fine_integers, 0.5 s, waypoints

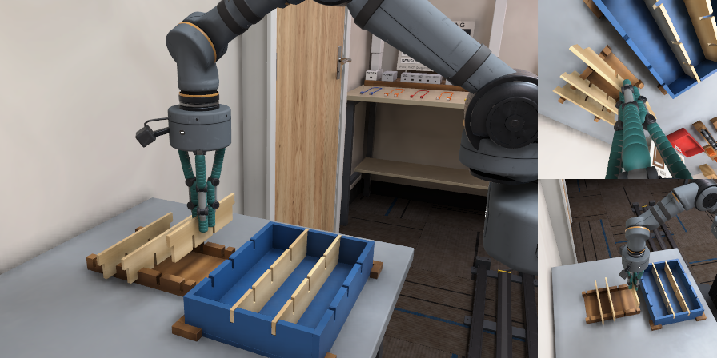R 595 162 111, 1 0 -100, -100 0 -1, 11. Base. Camera 172 799 447, 40 -86 -32, -90 -43 0
59477,16225,11122,-22228,22138,-79,1079,0,0,0

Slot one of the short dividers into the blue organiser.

54763,14287,12688,-26550,16735,-149,0,0,-10,0
